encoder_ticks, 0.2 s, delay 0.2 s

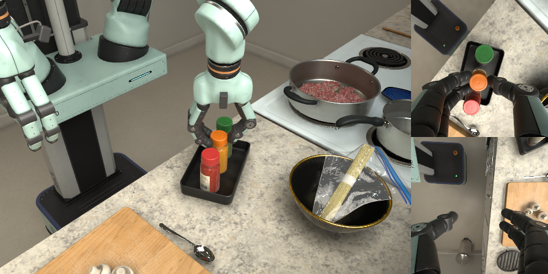R joints -2 7 -3 105 -45 81 -14, 491 -328 219, 0 0 -100, 100 -2 0, 91, tips 0 -58 176, 15 56 178, -15 56 178. L joints -20 62 15 51 -66 107 -133, 673 -14 110, -10 10 -99, 72 70 0, 29, tips 0 26 176, 15 -26 178, -15 -25 178. Torso joints 530. Camera 1070 -474 597, -54 56 -63, 72 69 1
2021,2130,2015,3248,1541,2970,1883,91,0,-58,176,15,56,178,-15,56,178,1825,2750,2217,2633,1293,3263,538,29,0,26,176,15,-26,178,-15,-25,178,530

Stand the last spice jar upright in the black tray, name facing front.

2021,2130,2015,3248,1541,2970,1884,92,0,-58,176,15,56,178,-15,56,178,1827,2750,2218,2637,1295,3256,542,14,0,20,174,15,-21,176,-15,-20,176,530
